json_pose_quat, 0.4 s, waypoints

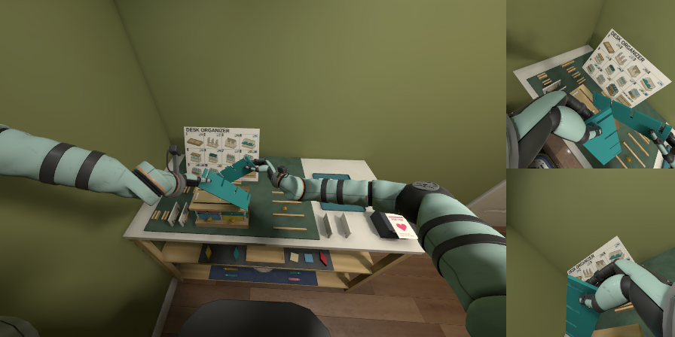R 552 41 1118, 9 99 -5, 99 -10 -10, 1, tips 13 32 104, 18 45 105, 3 45 105. L 439 164 1152, 47 -74 -49, -44 -67 59, 1, tips 12 -32 104, 16 -46 105, 3 -46 104. Base. Camera 82 4 1544, 73 3 -68, 4 -100 0
{"right": {"position": [0.552, 0.041, 1.118], "rotation": [0.488, -0.559, -0.462, -0.485], "gripper": 0.001, "thumb": [0.013, 0.032, 0.104], "index": [0.018, 0.045, 0.105], "middle": [0.003, 0.045, 0.105]}, "left": {"position": [0.439, 0.164, 1.152], "rotation": [0.389, 0.855, -0.111, 0.326], "gripper": 0.001, "thumb": [0.012, -0.032, 0.104], "index": [0.016, -0.046, 0.105], "middle": [0.003, -0.046, 0.104]}, "base": [0.000, 0.000, 0.000]}

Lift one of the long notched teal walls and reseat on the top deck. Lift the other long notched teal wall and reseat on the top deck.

{"right": {"position": [0.556, 0.056, 1.114], "rotation": [0.494, -0.530, -0.482, -0.493], "gripper": 0.000, "thumb": [0.014, 0.046, 0.099], "index": [0.017, 0.038, 0.102], "middle": [0.003, 0.041, 0.103]}, "left": {"position": [0.441, 0.173, 1.143], "rotation": [0.416, 0.821, -0.155, 0.358], "gripper": 0.000, "thumb": [0.013, -0.047, 0.098], "index": [0.016, -0.037, 0.101], "middle": [0.004, -0.041, 0.102]}}
